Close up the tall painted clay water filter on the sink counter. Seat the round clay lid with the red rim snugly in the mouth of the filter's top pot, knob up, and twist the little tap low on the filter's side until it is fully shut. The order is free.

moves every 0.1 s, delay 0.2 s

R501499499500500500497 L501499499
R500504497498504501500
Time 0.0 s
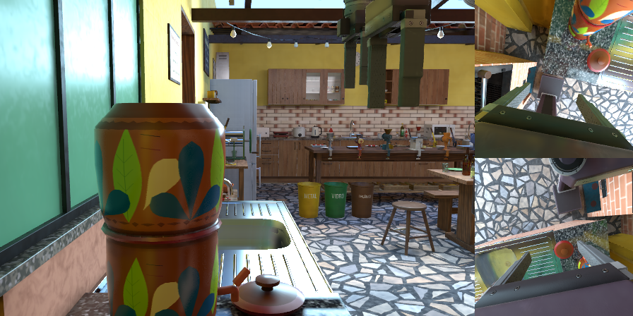C506 R568482480500600500501500400110e625431456 L556495394500600500499500600110e613436369

R499513495496511502491
R496523493492521503500
R493532490488529504494
R491537488486533505500
R490538485485535504494
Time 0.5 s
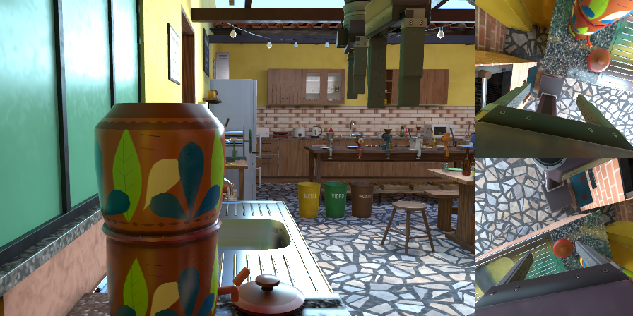C506 R567489477496600491479491403095e626431457 L556495394500600500499500600110e613436369

R489538483484536503500
R487539483483536503494
R483539483482535503500
R481539483482535502494
R479539482481534501500
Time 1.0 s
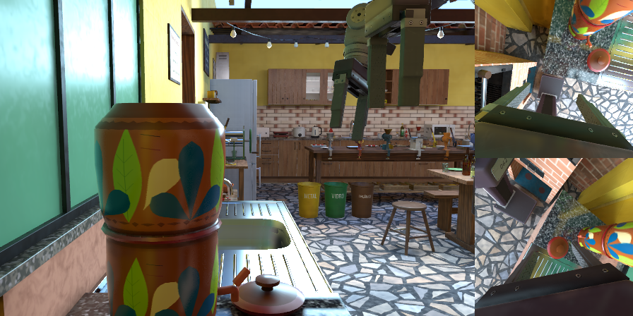C506 R560510470478593471427465441083e628431458 L556495394500600500499500600110e613436369

R476539480479534501494
R474539479478533502500 L501500499
R474539480478532501494
R473540480476532501500
R471540479475531501494
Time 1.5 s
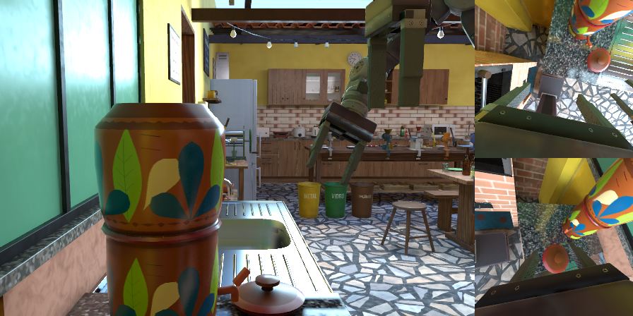C506 R545534459453577457412455516065e616435465 L556495394500600500499500600110e613436369

R468540479474530501500
R465540479473529501494
R463541479473528502500
R464541480473526503497
R470533483477521503500
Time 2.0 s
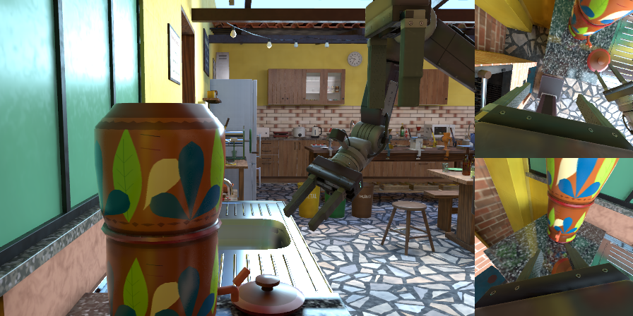C506 R529554449432558456434475571053e595450471 L556495394500600500499500600110e613436369

R478522486483515503500
R487511490490509502500
hold
hold
hold
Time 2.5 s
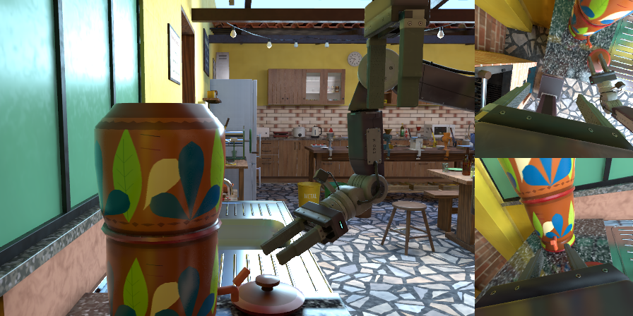C506 R517567442418543461457500590050e577474468 L555495394500600500499500600110e613436368

hold
hold
hold
R500498498
hold
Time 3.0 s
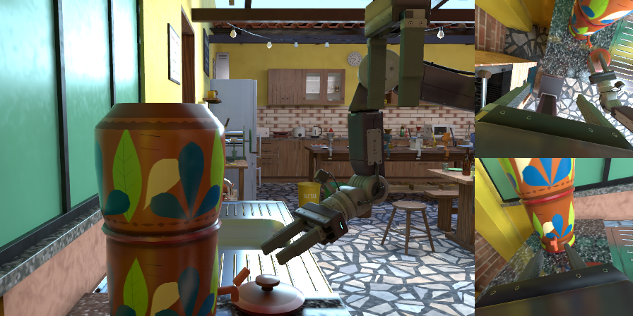C506 R517567442418542461457500590050e577475467 L555495394500600500499500600110e613436369

hold
hold
R500500499
R494503495
R485507490500500500497
R476512484500500500507
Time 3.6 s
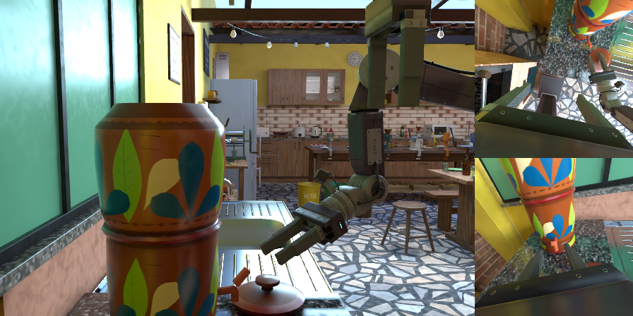C506 R516567442418542461457500590050e577475466 L556495394500600500499500600110e613436369

R471515483
R474513485
R481509490
R491504495
hold
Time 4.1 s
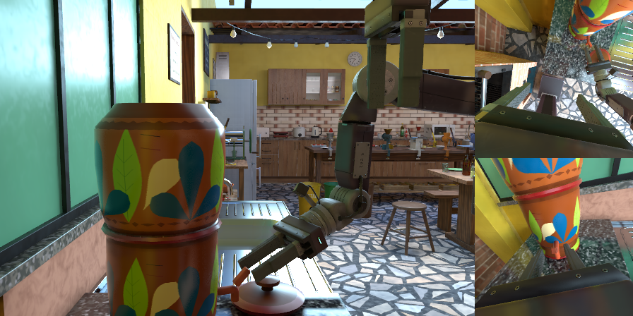C506 R504573435418542461457500590047e573482460 L555495394500600500499500600110e613436369

R502499500500500500503
R502499500500500500464
R501499499
hold
hold
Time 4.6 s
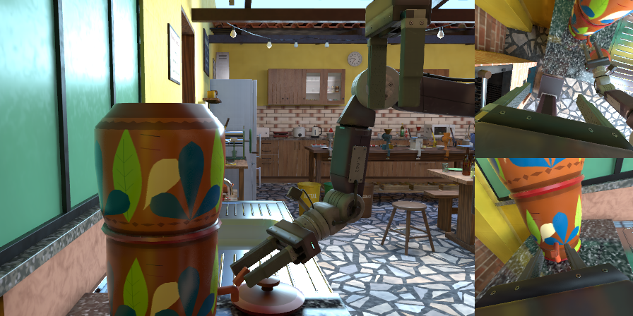C506 R502575434418542461457500590050e572484459 L556495394500600500499500600110e613436368

R501499498501499500500
R498497497503499495500
R495496495504499490500
R492495494506499488500
R489495493506498487500
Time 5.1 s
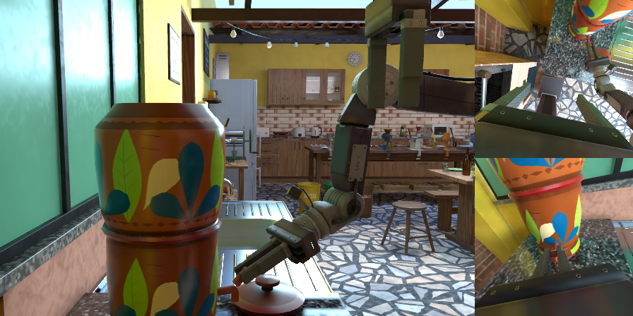C506 R501574434420548463458500591016e573479456 L556495394500600499499501600110e613436369

R489497493506498487500
R490499494506499487500
R491499494505499490500
R493499495504499492500
R493498496
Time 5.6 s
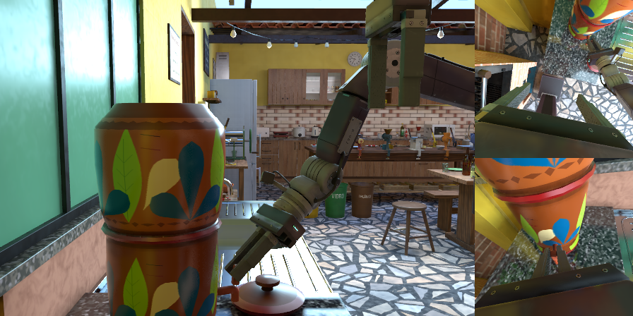C506 R497573433434568469457500590015e575473452 L556495394500600499499501600110e613436369

hold
hold
R494498496500500501500
hold
hold
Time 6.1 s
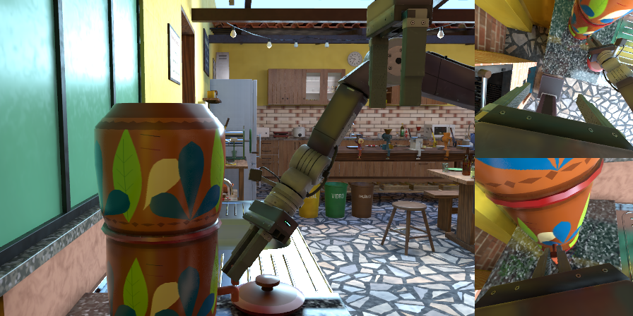C506 R496574432440575472457500590015e576472451 L556495394500600499499501600110e613436369

R500500498500500500500
hold
hold
hold
R501499499500500500500
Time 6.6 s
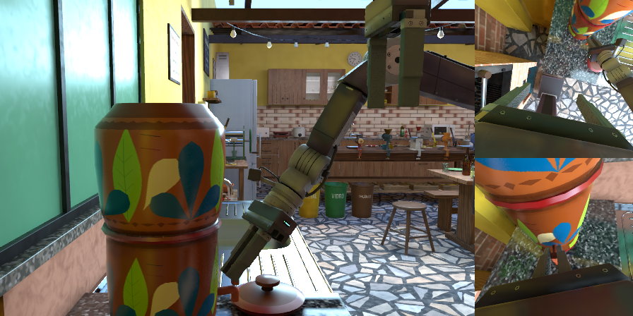C506 R496574432440575472458500591015e576472450 L555495394500600500499500600110e613436369

hold
hold
hold
hold
hold
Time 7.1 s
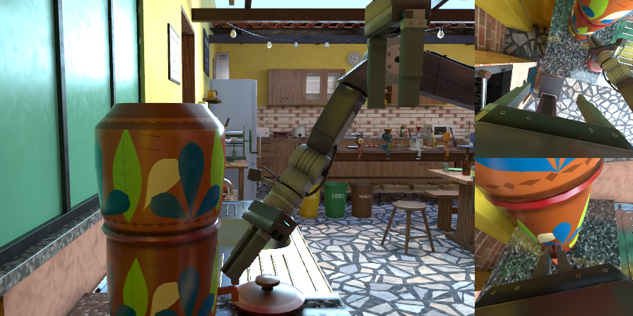C506 R496574432440575473458500591015e576472450 L556495394500600500499500600110e613436369

hold
hold
hold
R502499499500500500523
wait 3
R504495501500499501513
R508488503499499502500
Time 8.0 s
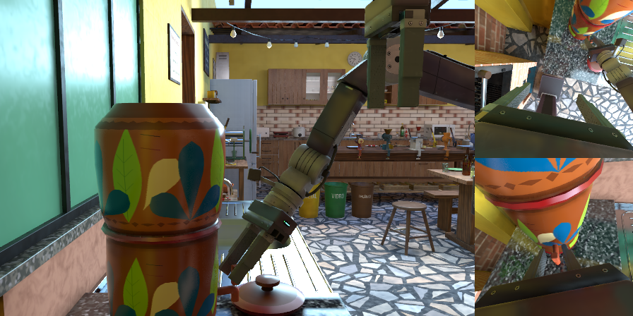C506 R496574432440575473458500591038e576471450 L555495394500600500499500600110e613436368

R517484510498500503515
R528486522497502505500
R534495533497505508509
R534507540496507510500
R533515543495508512509
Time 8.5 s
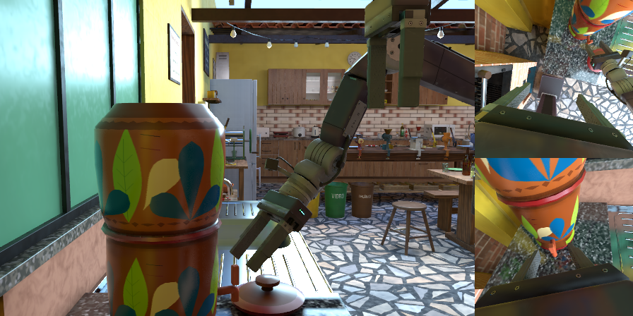C506 R506568441433569472461500592075e580464457 L556495394500600500499500600110e613436368

R533516544495508513500
R534515544496509513508
R534516542497509513500
R530515536497507511503
R523511526498505509500
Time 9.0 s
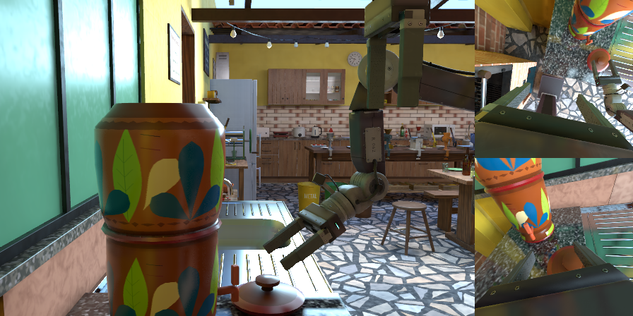C506 R522575461418552478474500596092e579474473 L555495394500600500499500600110e613436369

R515507515499504506500
R507503505
hold
R501500499
hold
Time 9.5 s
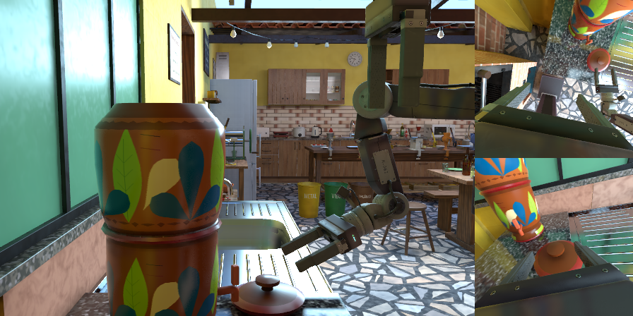C506 R530579471411542483481499598095e583488489 L556495394500600500499500600110e613436368

hold
hold
hold
R502498499
hold
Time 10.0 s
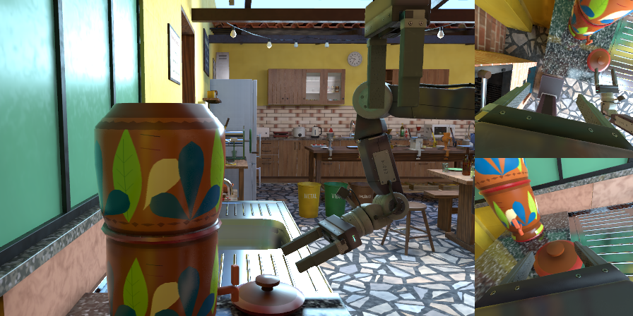C506 R530580472411542483481499598095e583488489 L556495394500600500499500600110e613436369

hold
hold
R495504498
R488510496
R480515495
R476518495
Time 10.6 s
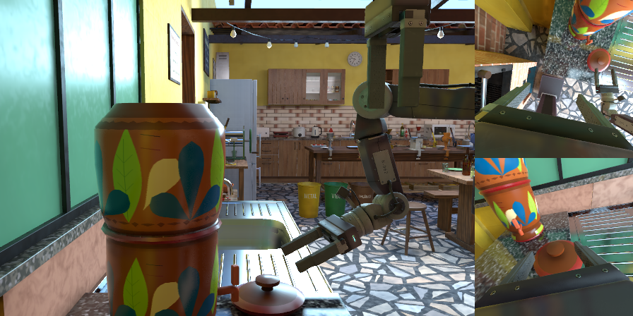C506 R530580471411542483481499598095e582489488 L556495394500600500499500600110e613436369

R477516494500500500500
R481512495
R486509495
R490507495
R495503497
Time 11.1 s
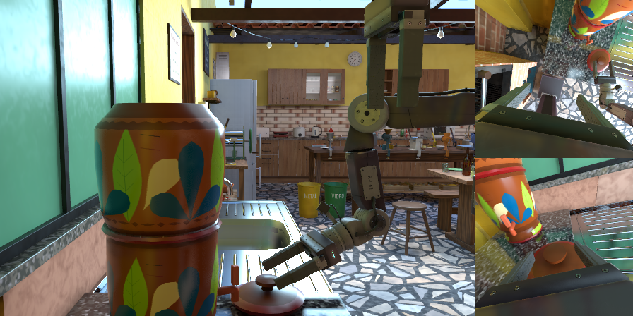C506 R517589469411542482480500598095e577498481 L555495394500600500499500600110e613436369

hold
hold
R501499499500500500460
R501500499500500500460
R501500499500500500460
R501499499500500500460
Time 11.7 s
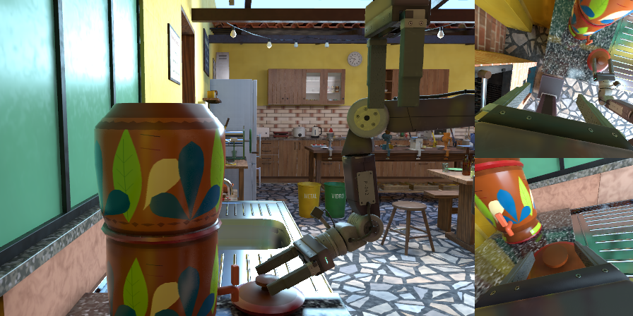C506 R515591468411542482481500598095e576499480 L555495394500600500499500600110e613436369

R501499498500500500460
R501499499500500500490
R501499499500500500490
R501499499500500500490
hold
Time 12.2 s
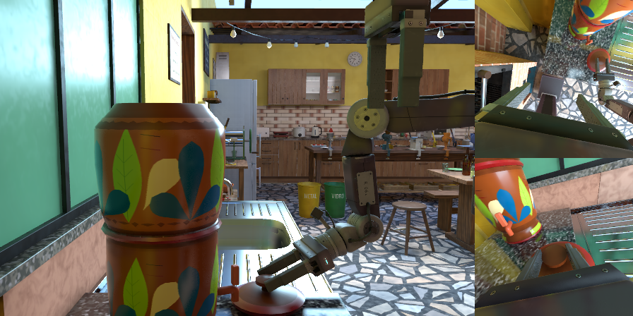C506 R515591468411542482480500598055e576499480 L556495394500600500499500600110e613436369

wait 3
R501489498
R501478498
R499463496
R500451494500499501500
R502443491500498501500
R504441488
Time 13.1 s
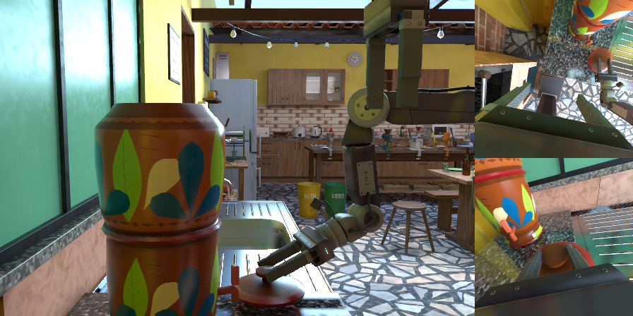C506 R515584468411543483481500598055e577491479 L555495394500600499499501600110e613436369

R504441485500497502500
R502442483500497502500
R502442482500497501500
R503441481500497501500
R503441483500496502500
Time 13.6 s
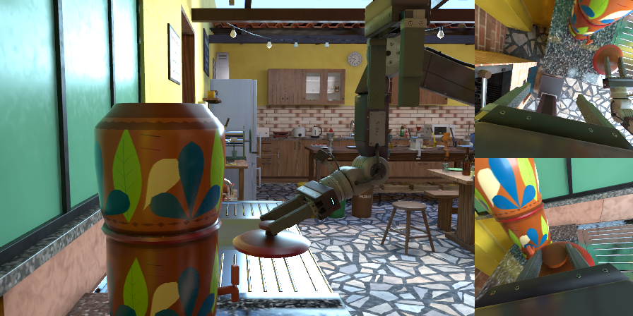C506 R516552461412543479477500597055e588457470 L555495394500600499499501600110e613436369

R502441485500496502500
R502440486500497501500
R503439485500497501500
R504439484500497501500
R504440484500497502500
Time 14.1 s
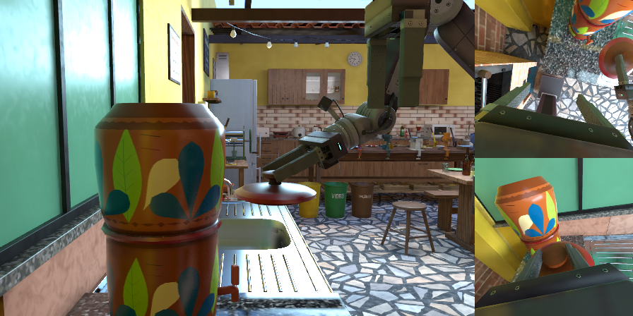C506 R517522453414543474472500596055e610437459 L555495394501600499499501600110e613436369

R503441484500497502500
R502442484500497501500
R497443482500497501500
R491446479
R480456478499498502500
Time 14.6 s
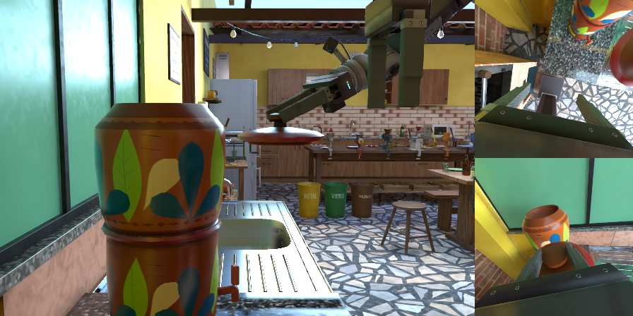C506 R519496446415543471467500594055e628430453 L555495394500600500499500600110e613436369

R472468480
R473482485
R480490491
R490495496
hold
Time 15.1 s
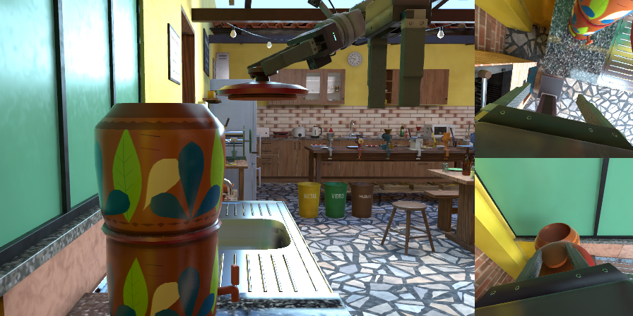C506 R508477436415543468464500593055e627430451 L555495394500600500499500600110e613436369

hold
hold
hold
hold
hold
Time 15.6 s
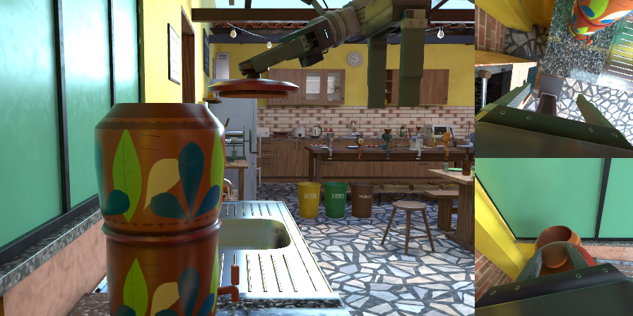C506 R505476435415542468465500593055e624431451 L556495394500600500499500600110e613436368

hold
R502498500
hold
hold
hold
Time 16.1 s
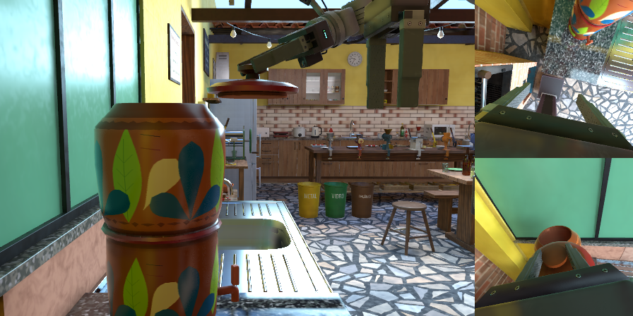C506 R505477435415542468465500593055e624431451 L555495394500600500499500600110e613436369

R493499495
R482499491
R470500487
R461499484
R454498482
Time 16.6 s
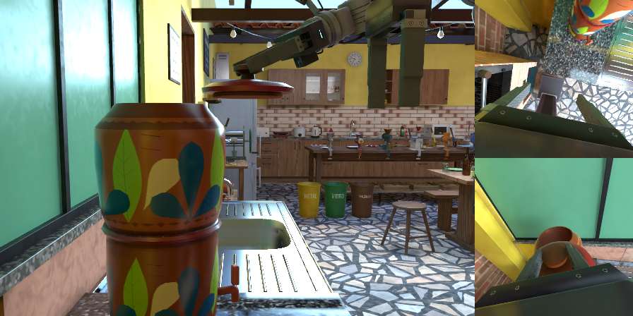C506 R501477434415542468465500593055e620432451 L556495394500600500499500600110e613436369

R452496481
R452494480
R455493480
R465499484
R476505489
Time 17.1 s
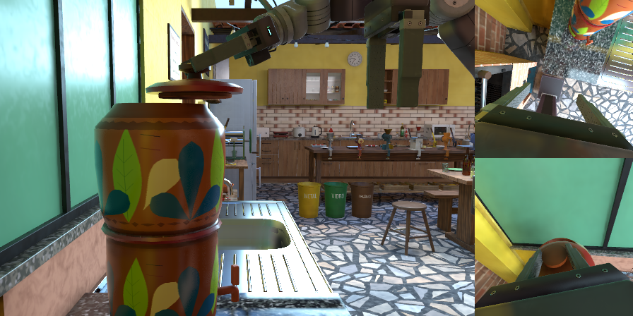C506 R476477425416543468464500593055e598443448 L555495394500600500499500600110e613436368

R488509494
R497510498
R502510501
R503509501
R503505501
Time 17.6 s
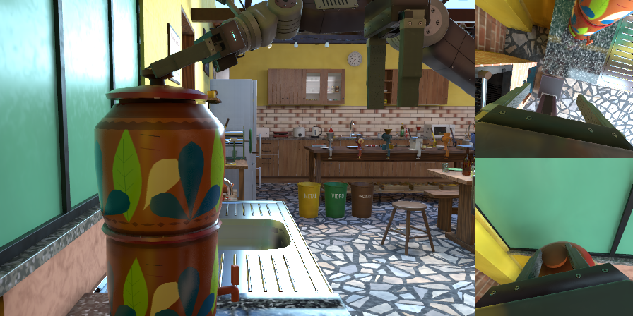C506 R464481420415542468464500593055e586455446 L555495394500600500499500600110e614436368

hold
hold
hold
R501499500500500500500
hold
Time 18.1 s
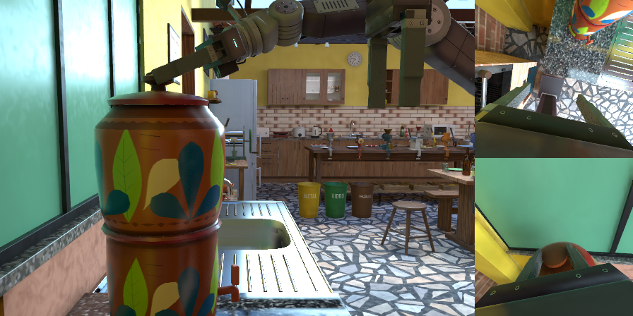C506 R464483420415541468465500594055e586455446 L556495394500600500499500600110e613436368

hold
hold
hold
R502498500
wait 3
R502499499500500500527
hold
hold
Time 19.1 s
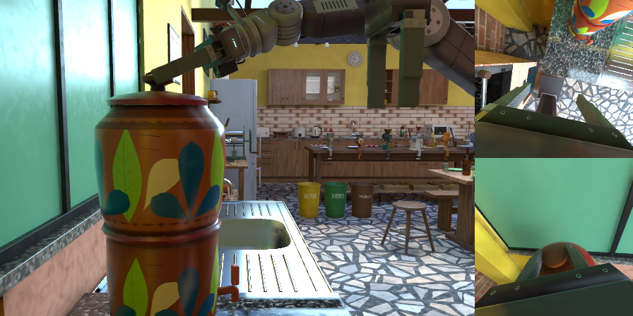C506 R464483420415541468465500594055e586455446 L555495394500600500499500600110e613436368

hold
R503499500500500500508
R510494503
R519487506501499499511
R529476509
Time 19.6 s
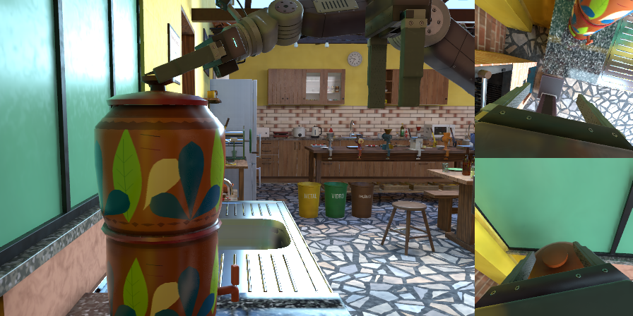C506 R464483420415541468465500594090e587455446 L556495394500600500499500600110e613436368

R537466513500500499506
R541461515
R540464513500500500503
R532472511
R522480508
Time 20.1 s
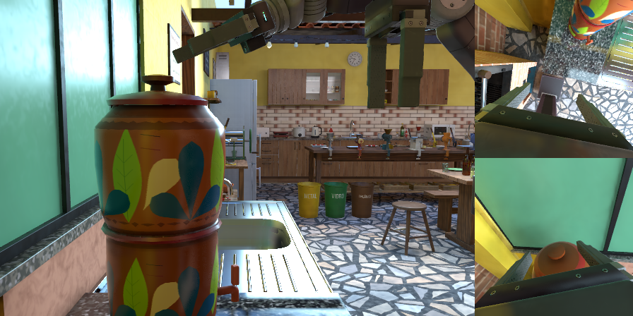C506 R479469426415542468464500593107e601441449 L556495394500600500499500600110e613436368

R511490504
R504497501
hold
hold
hold
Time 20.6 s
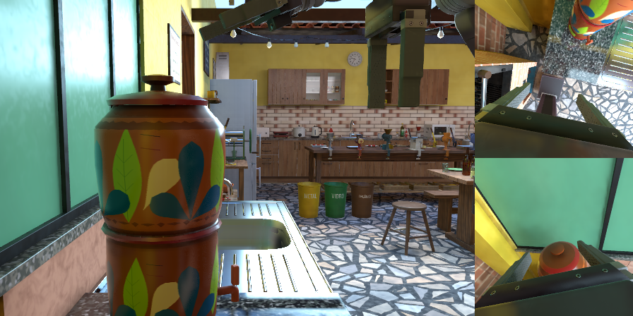C506 R489460429415542468464500593110e611436450 L555495394500600500499500600110e613436369

R503498500
R503498500
R503498500
R503498500
hold
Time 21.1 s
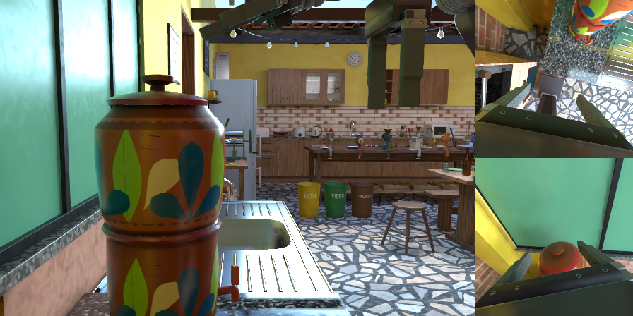C506 R489460429415542468464500593110e611436450 L556495394500600500499500600110e613436369

hold
hold
hold
hold
hold
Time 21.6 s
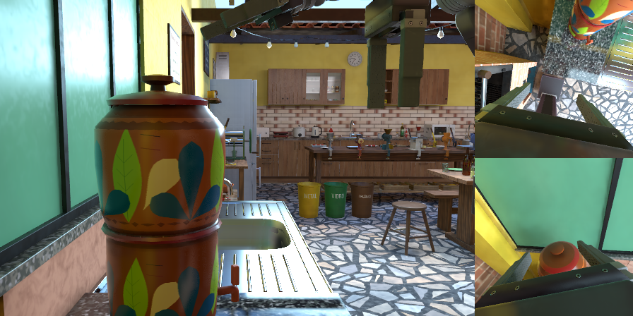C506 R489460429415542468464500593110e611435450 L555495394500600500499500600110e613436369

hold
hold
hold
hold
hold
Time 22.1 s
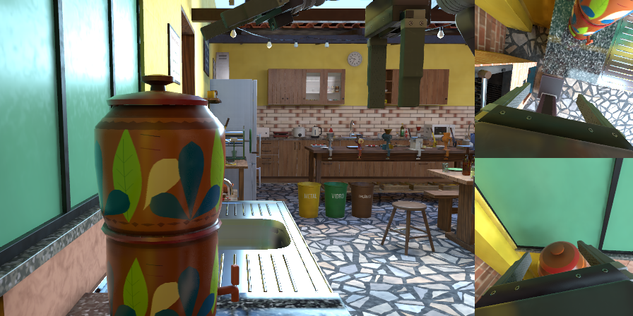C506 R489460429415542468464500593110e611435450 L556495394500600500499500600110e613436369

done
